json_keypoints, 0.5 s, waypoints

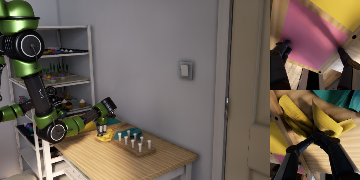R 508 -1 807, 1 26 -96, -15 -95 -26, 0, tips 0 -8 145, 12 2 146, -12 3 147. L 349 185 810, 0 1 -100, 36 -93 -1, 126, tips 0 73 144, 12 -72 145, -12 -73 145. Base. Camera -204 -1303 1383, 59 78 -21, 80 -60 -3
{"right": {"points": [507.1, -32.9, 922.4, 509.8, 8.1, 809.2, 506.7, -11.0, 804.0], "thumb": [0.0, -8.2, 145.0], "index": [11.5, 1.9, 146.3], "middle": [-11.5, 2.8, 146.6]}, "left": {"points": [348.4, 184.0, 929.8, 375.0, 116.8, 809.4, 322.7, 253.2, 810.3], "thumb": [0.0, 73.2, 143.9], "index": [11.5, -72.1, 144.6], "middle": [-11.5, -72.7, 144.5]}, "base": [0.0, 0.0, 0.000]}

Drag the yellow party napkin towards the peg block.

{"right": {"points": [499.4, -39.9, 920.4, 500.5, 0.6, 807.0, 497.6, -18.5, 801.9], "thumb": [0.0, 24.5, 122.2], "index": [11.5, -23.1, 130.9], "middle": [-11.5, -22.6, 130.9]}, "left": {"points": [349.1, 186.8, 913.6, 373.8, 124.5, 793.6, 324.3, 249.1, 793.6], "thumb": [0.0, 68.1, 145.9], "index": [11.5, -67.4, 146.6], "middle": [-11.5, -66.8, 147.3]}, "base": [-0.1, 0.0, 0.000]}
